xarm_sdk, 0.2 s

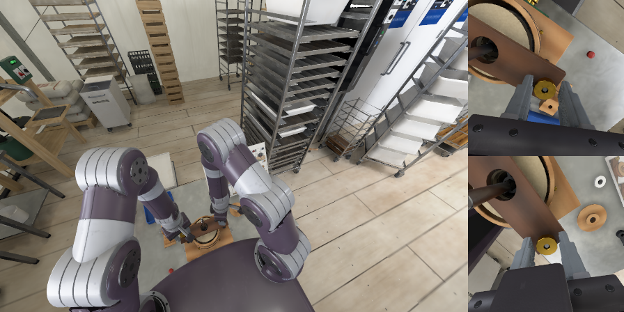R 300 -94 213, 0 0 -100, 90 -45 0, 38. L 303 91 211, 0 0 -100, -34 94 0, 38. Base. Camera 16 -31 942, 63 -27 -73, -39 -92 0
right.set_servo_cartesian([300.2, -93.8, 212.8, -179.9, 0.0, 63.5])
right.set_gripper_position(346)
left.set_servo_cartesian([303.0, 91.0, 211.4, -180.0, 0.0, -159.9])
left.set_gripper_position(346)
base.move(0.0, 0.0, 0.0)

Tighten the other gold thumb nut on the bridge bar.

right.set_servo_cartesian([299.9, -94.3, 213.1, -179.9, 0.0, 91.0])
left.set_servo_cartesian([303.7, 90.0, 211.8, -180.0, -0.1, -132.4])
